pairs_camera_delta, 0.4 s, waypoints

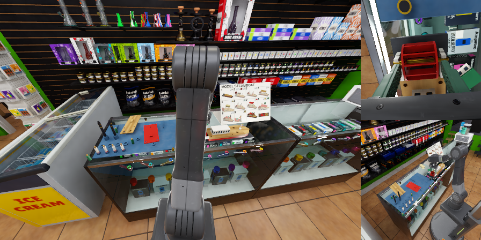R 135 53 766, 0 81 59, -15 -58 80, 62. Head 4 36. Camera 579, 0 -81 -59

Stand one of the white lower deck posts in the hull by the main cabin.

position x=-45 y=-11 z=-22 rotation rx=-0.1 ry=-3.1 rz=-2.2 | head pan=+0.1 tilt=+0.0
